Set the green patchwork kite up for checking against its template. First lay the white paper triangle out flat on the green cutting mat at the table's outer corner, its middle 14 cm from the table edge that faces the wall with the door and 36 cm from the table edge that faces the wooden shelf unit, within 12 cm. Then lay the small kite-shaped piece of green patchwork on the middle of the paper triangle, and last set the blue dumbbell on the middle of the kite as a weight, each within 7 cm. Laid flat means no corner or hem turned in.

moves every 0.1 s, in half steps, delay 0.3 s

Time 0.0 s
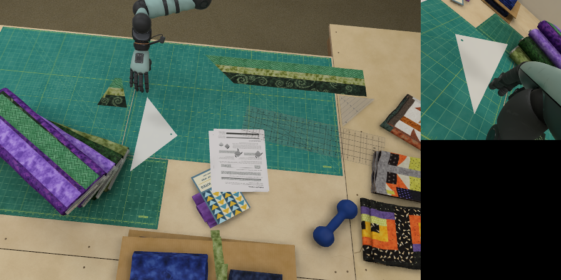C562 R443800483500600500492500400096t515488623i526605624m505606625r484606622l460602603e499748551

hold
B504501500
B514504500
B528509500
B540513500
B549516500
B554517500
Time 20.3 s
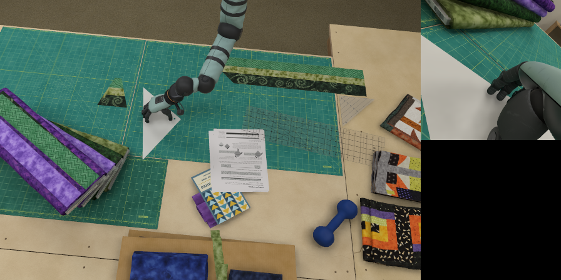C562 R457817443499600500400499494082t515498625i525595625m505596625r485595622l462593608e529750508

Rt497502500m500497500 B493500500
B492500500
Rm500497500 B491499500
Rt498503500 B490499500
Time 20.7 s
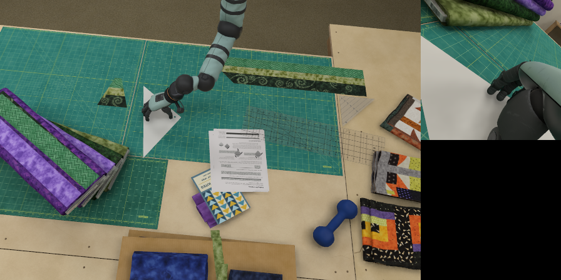C562 R457817446499600500400499494083t515497624i525595625m505595625r485595622l462593608e529750510

Rt499504500 B489499500
B488499500
Rt499505500 B487499500
Rm500497501 B487500500
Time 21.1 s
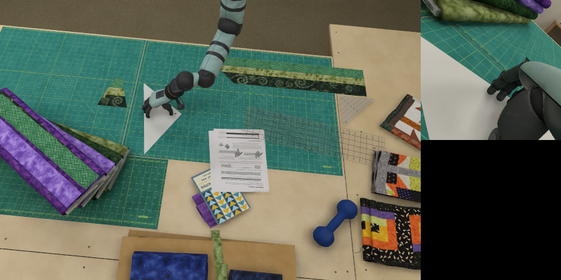C562 R457817450499600500400499494083t514497624i525595625m505595625r485595622l462593608e529750514

B487500500
Rt499505501m500496501 B486499500
B485499500
B485499500
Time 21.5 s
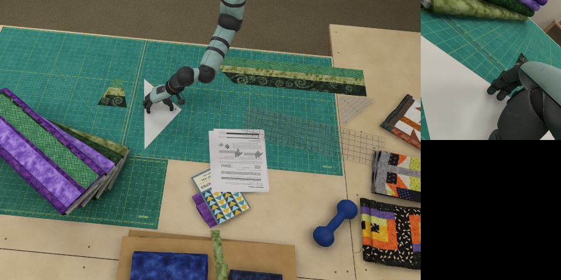C562 R458817456499600500400498494082t514498624i525595625m505596625r485595622l462593608e529750520

Rt499505501m500495500 B484499500
B484499500
B484499500
Rm500496500 B484499500
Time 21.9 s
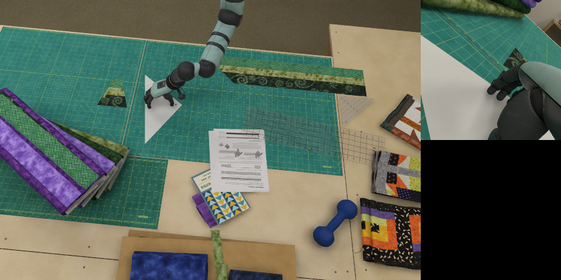C562 R458817462498600500400498494082t515498624i525595625m505596625r485595622l462593608e530750526

B483499500
B483499500
Rt498504500m500497500 B483499500
B484498500
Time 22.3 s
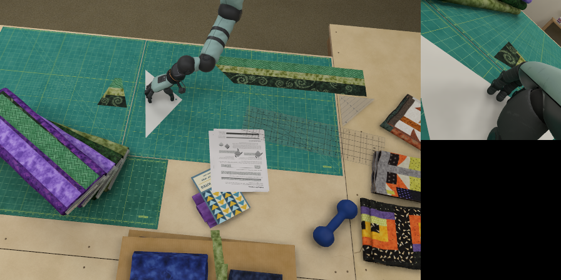C562 R458817470499600500400499494080t516499625i525595625m505594625r485595622l462593608e530750534

B484498500
B484499500
B484500500
B484499500
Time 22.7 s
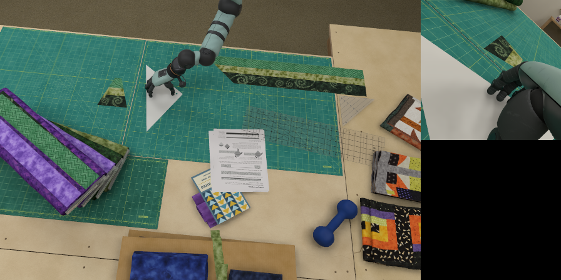C562 R458817477499600500400499494081t516499624i525595625m505594625r485595622l462593608e530750541

Rt497504501m500498501 B485499500
B486499500
B486499500
Rt498503500 B486499500
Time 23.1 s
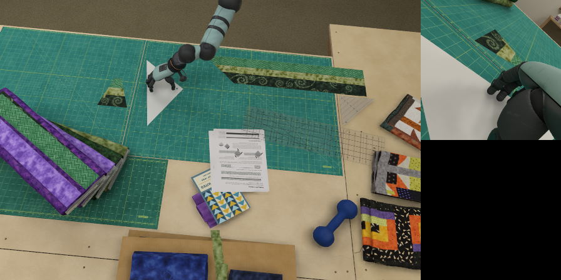C562 R458817485499600500400499494081t516499624i525595625m505594625r485595622l462593608e530750548

B487499500
Rt498502500 B488499500
Rm500497500 B489499500
B490500500
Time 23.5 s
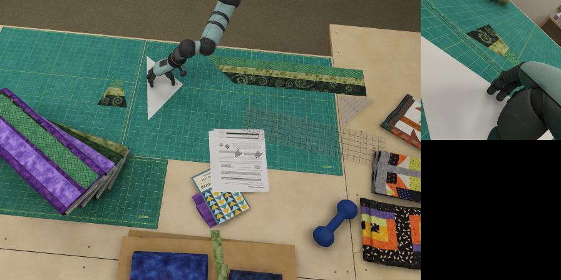C562 R458817491499600500400499494080t515500625i525595625m505595626r485595622l462593608e530750555

B490500500
B491499500
Rt498502500 B492499500
Rm500498500 B493500500
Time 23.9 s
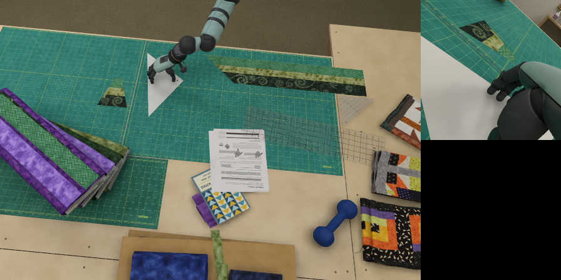C562 R458817496499600500400499494080t515499625i525595625m505595626r485595622l462593608e530750560

B494500500
B496500500
Rm500498500 B497499500
B497500500
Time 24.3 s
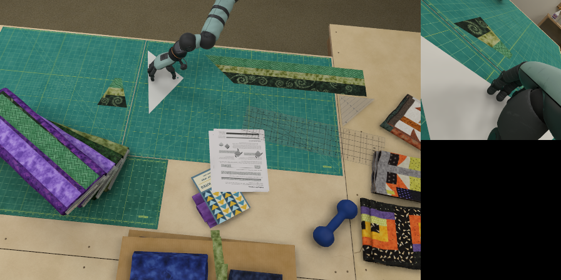C562 R458817499499600500400499494081t515499624i525595625m505595625r485595622l462593608e530750563

Rt498502500
Rm500499500
hold
hold
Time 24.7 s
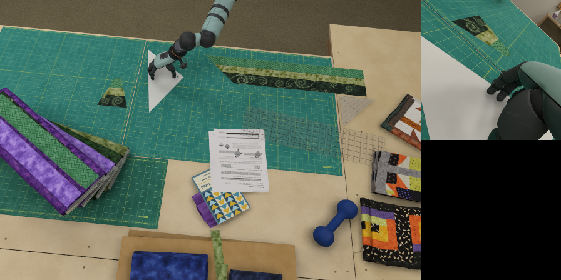C562 R458817501499600500400499494081t515499624i525595625m505594625r485595622l462593608e530750565

R501500502500498500500
R500502509500494500500
R497506515500490500500t500500501
R498506517500488500500t501499500m500501500
R499506519500488500500
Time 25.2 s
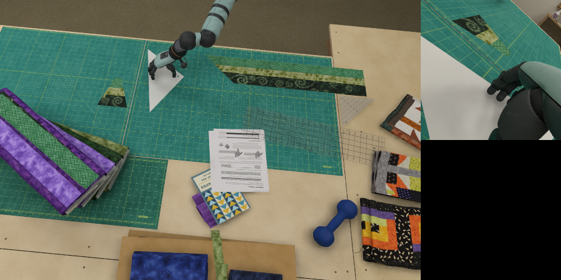C562 R459817501499600500400499493079t513500624i525595625m505594625r485595622l462593608e531750565

R498506522500488500500
R497506520500486500500m500502501
R499506519500486500500m500503501
R499506519500488500500
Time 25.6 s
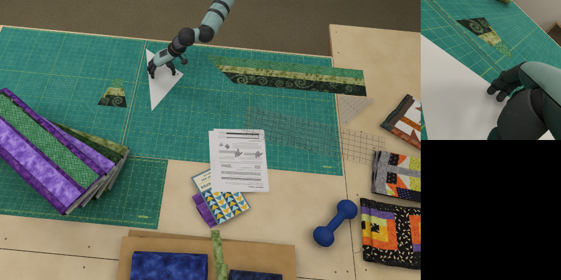C562 R458817504499600499401499484080t516499624i525595625m505593625r485595622l462593608e533750570

R497506520500488500500t499499500
R497508520502488499500
R496508518502488499500m500503500
R496506518500488500500
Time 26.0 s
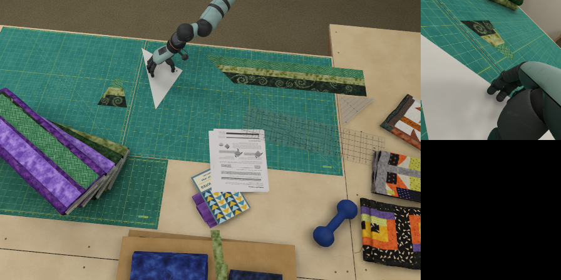C562 R457817507499600499403499474079t515500624i525595625m505594625r485595622l462593608e536750574

R495506521500488500500t498498500m500504500
R494506519500488500500
R495506516500486500500
R495506516500486500500
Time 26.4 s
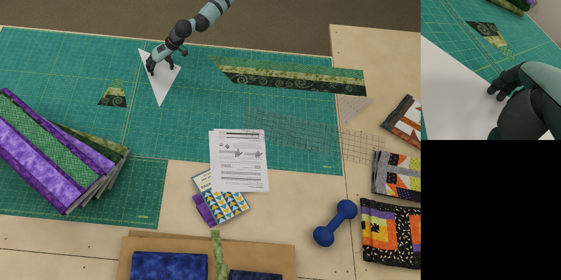C562 R456817510499600499406499465080t516499624i525595625m505595625r485595622l462593608e540750577

R495506516500488500500
R495506516500488500500
R495506516500486500500
R494506514500488500500m500502501
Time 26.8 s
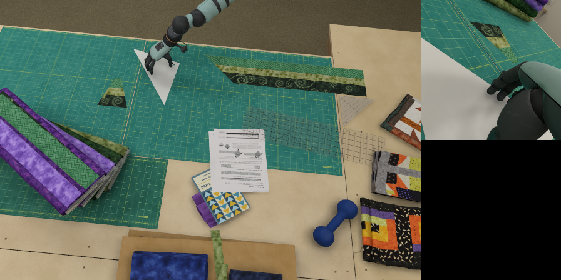C562 R454817513499600499410499456082t515498625i525595625m505595625r485595622l462593608e543749576

R497506511t498500499
hold
hold
R499506503502500499500
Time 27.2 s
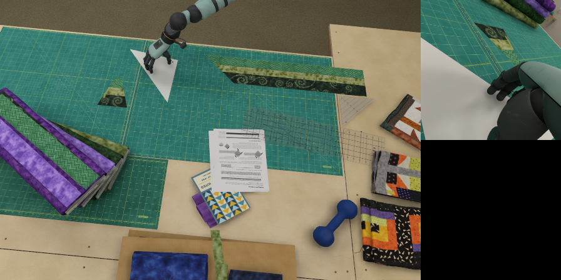C562 R453817515499600499414499448082t515498625i525595625m505595625r485595622l462593608e544749575

Rm500501500
hold
R500506504t501500500m500501500
R496506509500494500500t501501501
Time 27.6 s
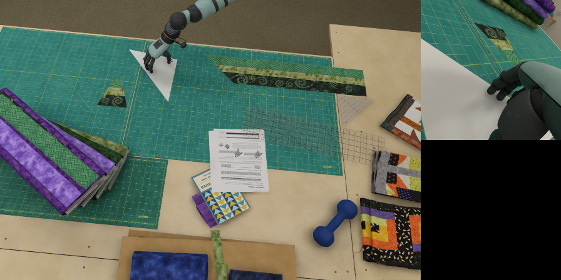C562 R453817515499600499415498448082t514498624i525595625m505596625r485595622l462593608e545749575

R493506513500490500500t501501501
R491506514502488499500m500500501
R491506514500486500500m500499500
R492506515500488500500
R490506516500488500500t498502500m500499500
